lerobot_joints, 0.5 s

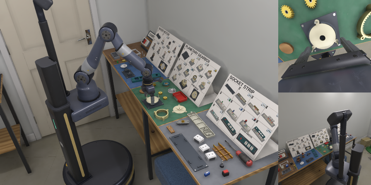R joints 49 40 95 1 45 -31, 343 -323 41, 1 0 -100, -31 -95 -1, 104. Torso joints 524. Base. Camera -596 -1481 1088, 50 67 -55, 77 -64 -8
{"j1.pos": 49.0, "j2.pos": 40.4, "j3.pos": 94.7, "j4.pos": 0.5, "j5.pos": 44.8, "j6.pos": -31.3, "grip.pos": 94, "t1.pos": 524.4, "forward.pos": 0.0, "left.pos": 0.0, "turn_left.pos": 0.0}

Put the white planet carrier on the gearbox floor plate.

{"j1.pos": 47.6, "j2.pos": 35.3, "j3.pos": 94.8, "j4.pos": 0.6, "j5.pos": 50.0, "j6.pos": -29.4, "grip.pos": 94, "t1.pos": 524.5, "forward.pos": 0.0, "left.pos": 0.0, "turn_left.pos": 0.0}
